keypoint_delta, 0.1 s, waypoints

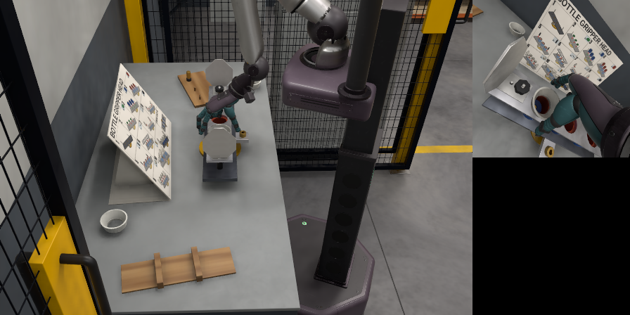R -51 876 1211, 0 100 0, -100 0 -6, 96, tips 16 -12 123, 24 106 124, 6 106 125, -10 41 65, -21 39 59. Base. Camera 1033, 0 63 77, 100 0 0

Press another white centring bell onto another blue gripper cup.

R495470502500500497500500499t500500500i500501501m500500500r500500499l500501500 B499500500
